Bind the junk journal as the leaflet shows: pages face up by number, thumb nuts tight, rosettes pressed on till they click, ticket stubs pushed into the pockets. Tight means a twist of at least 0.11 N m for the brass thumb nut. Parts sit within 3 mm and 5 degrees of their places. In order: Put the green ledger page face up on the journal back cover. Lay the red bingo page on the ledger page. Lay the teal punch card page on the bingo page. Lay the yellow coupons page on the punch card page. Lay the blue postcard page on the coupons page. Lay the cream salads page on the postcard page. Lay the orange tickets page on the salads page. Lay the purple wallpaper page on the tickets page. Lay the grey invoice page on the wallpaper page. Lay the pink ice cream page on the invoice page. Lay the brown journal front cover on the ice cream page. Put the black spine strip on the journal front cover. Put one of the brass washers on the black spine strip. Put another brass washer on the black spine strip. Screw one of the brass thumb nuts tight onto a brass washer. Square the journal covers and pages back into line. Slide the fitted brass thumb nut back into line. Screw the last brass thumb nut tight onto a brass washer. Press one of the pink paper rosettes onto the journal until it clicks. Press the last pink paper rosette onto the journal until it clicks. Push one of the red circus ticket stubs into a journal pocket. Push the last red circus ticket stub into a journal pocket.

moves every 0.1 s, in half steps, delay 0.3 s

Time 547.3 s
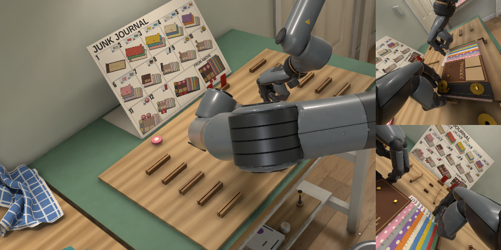C537 R535684504494600504423493564000t523543581i524550625m506543575r487540567e597571527 L508683470506600504481505402032t516478624i526429625m506429624r487460567e514598366

R505500497 L504500495500504500500
R505498497i500498499 L505500497
R504498495i500497499 L505500497500502500500
R504500495 L504500495500504500500
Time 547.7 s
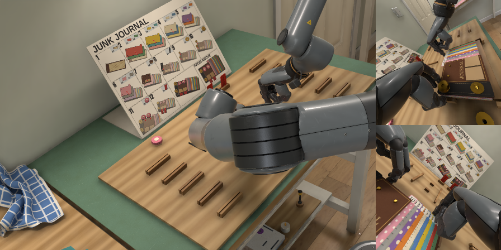C537 R536684503494600504423493564000t523543581i524550625m506543575r487540567e597571526 L509683469506600504478505403032t516478624i526429625m506429624r487460567e514598366

R507500495 L504500495
R507500495 L503500498500502500500
R505500497 L503500498501502502500
R505500497 L503500498501504502500
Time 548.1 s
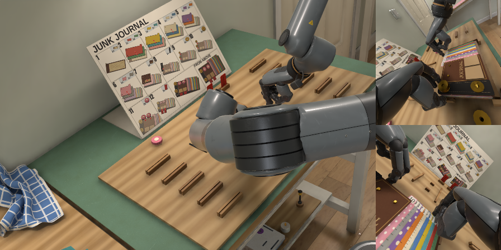C537 R537684502494600504423493564000t523543581i524549625m506543575r487540567e597571526 L510683468506600504476505403032t516478624i526429625m506429624r487460567e515599365

L502500496500504500500
R502500496 L502500496
R504500495 L505498497500502500500
R507500495 L505498497500504500500
